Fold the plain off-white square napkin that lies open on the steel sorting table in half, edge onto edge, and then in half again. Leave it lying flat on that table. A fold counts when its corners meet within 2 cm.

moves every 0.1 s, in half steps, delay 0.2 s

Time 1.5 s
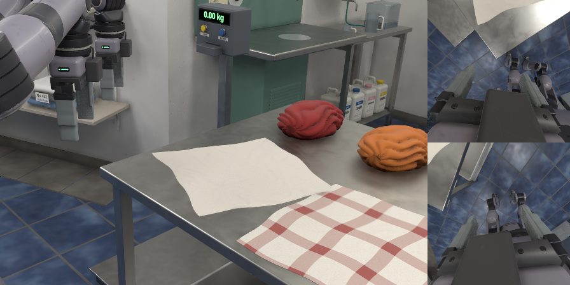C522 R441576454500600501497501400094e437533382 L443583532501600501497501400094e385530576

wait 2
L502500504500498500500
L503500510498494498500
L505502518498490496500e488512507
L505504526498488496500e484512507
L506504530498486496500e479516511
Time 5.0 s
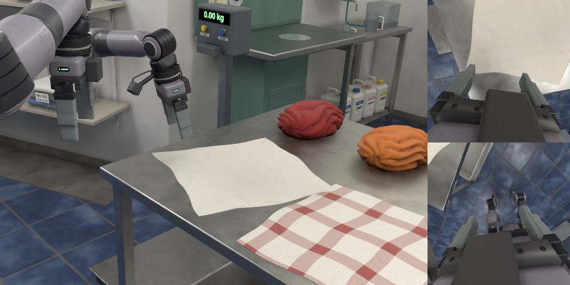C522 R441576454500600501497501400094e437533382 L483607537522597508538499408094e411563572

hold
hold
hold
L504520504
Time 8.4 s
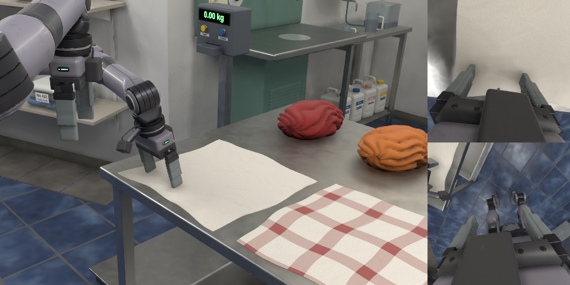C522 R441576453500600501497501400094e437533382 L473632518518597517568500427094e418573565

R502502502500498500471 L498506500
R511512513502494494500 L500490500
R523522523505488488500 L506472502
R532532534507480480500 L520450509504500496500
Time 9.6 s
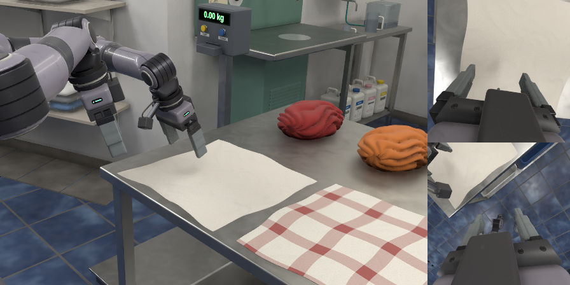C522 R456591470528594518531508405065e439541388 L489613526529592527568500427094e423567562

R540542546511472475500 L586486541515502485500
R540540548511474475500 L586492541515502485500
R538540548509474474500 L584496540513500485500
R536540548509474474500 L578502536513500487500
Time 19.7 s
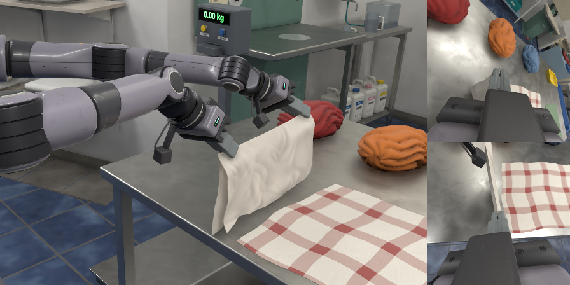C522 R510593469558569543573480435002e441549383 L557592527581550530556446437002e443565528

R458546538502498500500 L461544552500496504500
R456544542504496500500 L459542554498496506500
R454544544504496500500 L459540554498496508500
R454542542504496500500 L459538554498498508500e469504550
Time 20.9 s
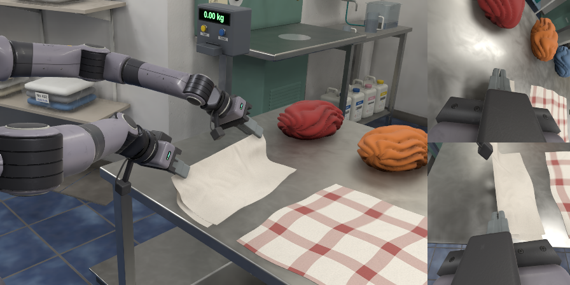C522 R485617496554563556579486440002e440564396 L532617554572563529565451442002e425573558

R456538542502498502500 L461534552
R462532534 L468530544500496502500
R471526524 L476524535
R481516513500498500500 L487512523500498500500
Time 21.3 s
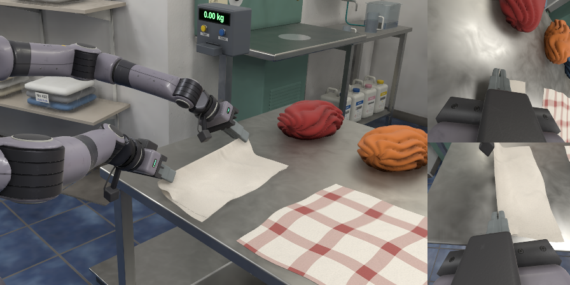C522 R476625506553561559580488441002e437572405 L523624564570565528567452444002e416575566

hold
hold
hold
hold
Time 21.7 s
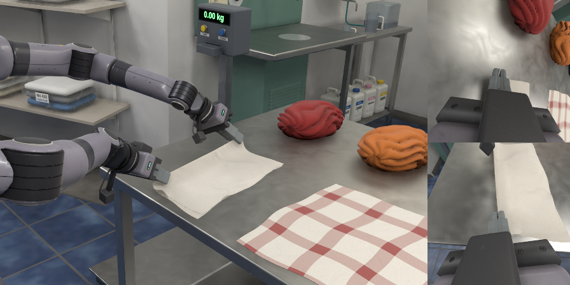C522 R474627508553561559580487442002e437574407 L521626566570566528567452444002e415575567

R496502498500500502528 L502500506502498500528
hold
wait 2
R496502498
hold
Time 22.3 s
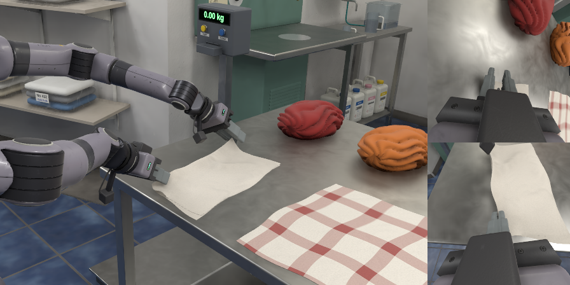C522 R474627508552561559580488442028e437574406 L522626567570566529568452444030e415575567

R492488498 L494490498e496488506
R480466491 L484468493
R475452485498504502500 L479454489502508502500
R475456481498508504500e509476486 L481460481505520510500
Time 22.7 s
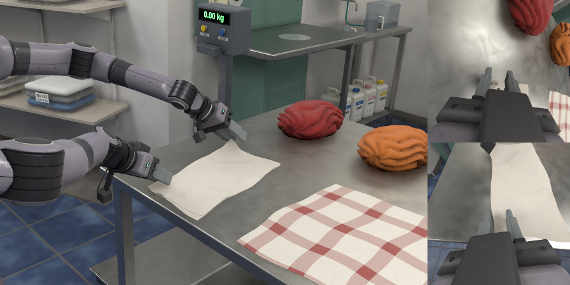C522 R473626507552561559580488442030e437573406 L521625567570566529568452444030e415574568

R479468483496512508500e505484490 L487472477507530516500
R483474481496512508500 L489478473509534519500
R483476481498510508500 L489480473509534517500
R485478481498510508500 L489482471509534517500
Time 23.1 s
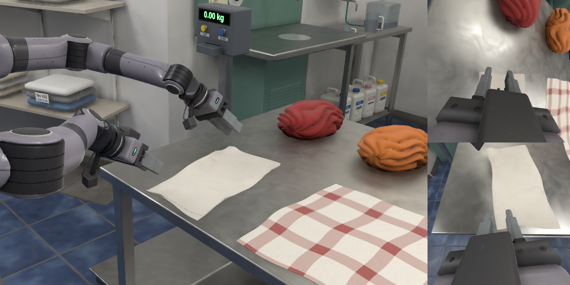C522 R467617503554565554576490436030e439568402 L517616562568571519560462430030e411569571

R485478481498510508500 L489486471509534519500
R485478481498510508500 L491486472509534519500
R485480479498510508500 L491486472511534517500
R485482477496512508500 L492486470511534517500
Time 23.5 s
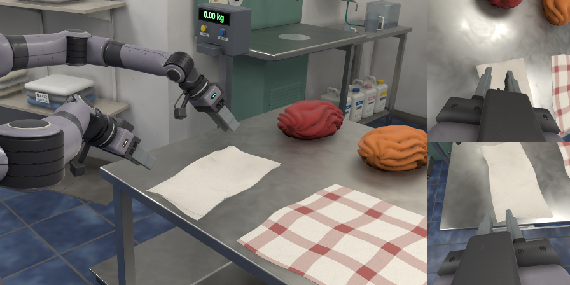C522 R464612499553569549572493431030e440564400 L515613556562578508545473415030e412566571

R485480477496512506500 L490488469509534519500
R485482477496510506500 L490488469509534519500
R487484475498510508500 L490490469509534519500
R487482475498510508500 L492490468509534519500
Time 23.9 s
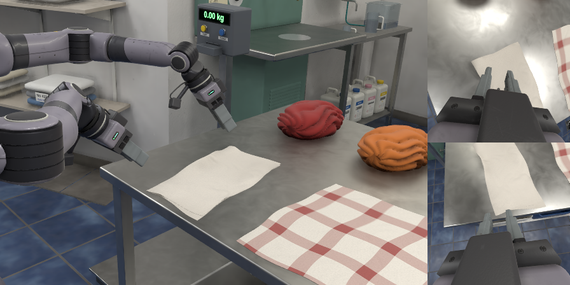C522 R461608495554572544568494426030e440562400 L513611550554584501528483406030e414565570

R487484473498510508500 L492490470509534517500
R485484473498510508500 L492490470509534517500e521484483
R485484473496510508500 L490492469511534519500
R487484471496512508500 L490492467511534519500
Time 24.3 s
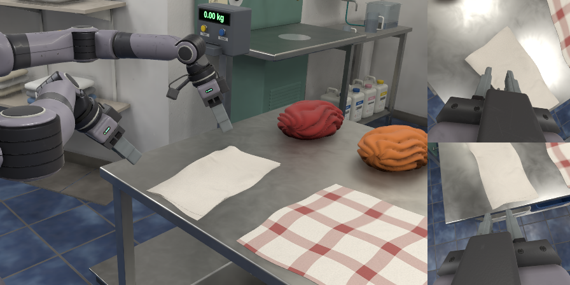C522 R458605489552576538562497421030e441559396 L511608543541591494503493400030e419562566

R488486469498512508500 L490494469509534519500
R488486467498512508500 L491494472509534517500
R486486465496512508500 L492494470509534517500
R488486463495512510500 L492494470509534519500
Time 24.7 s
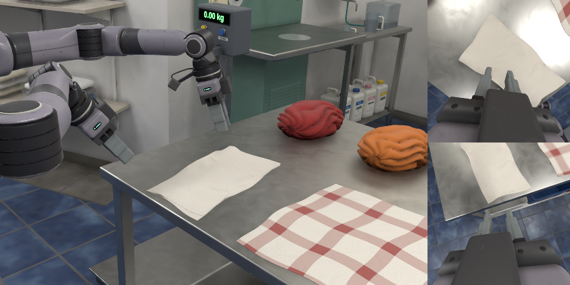C522 R455601482551580532555499417030e441556394 L509607536527596493478499402030e425560560

R488488459495512510500 L492496470509534519500
R488488453495514510500 L492496470511534517500
R487488447495518512500 L491498472511532517500
R487490437493520516500 L491500472509532519500
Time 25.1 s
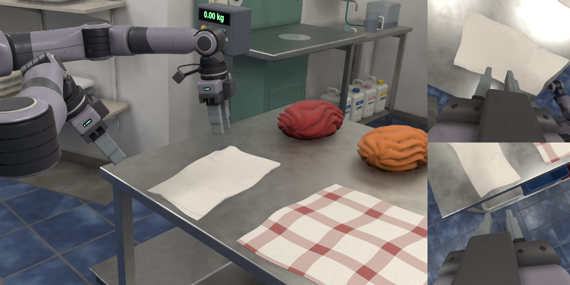C522 R453599475548584526549499413030e441554391 L507606531514599494458501409030e430559555

R492494431493520516500e502504458 L493504476507528516500
R495498434493520514500 L495506484505522510500
R496500454495514510500 L498508494504512506500
R497500478
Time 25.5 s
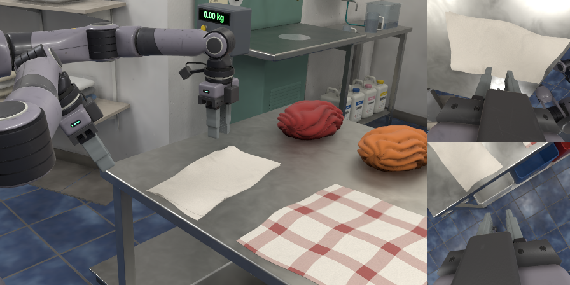C522 R450597462543589517536500407030e441553383 L505606525502600499439500421030e435558547

R500500494500502502500 L500502500
R500500500
hold
L502512498498500496540
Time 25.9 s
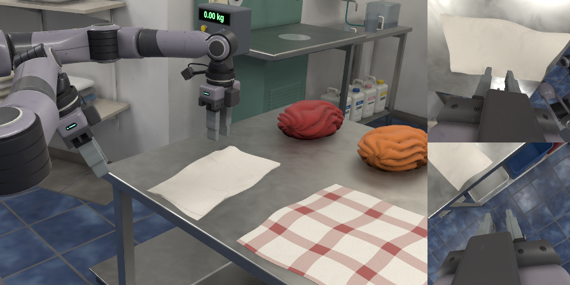C522 R450597457540591513531500405030e441554379 L505607525500600500436500423030e436558545

L504532492493498490540
L507554488489498485540
L509568486485496481540
L509572486483496481540e474534533
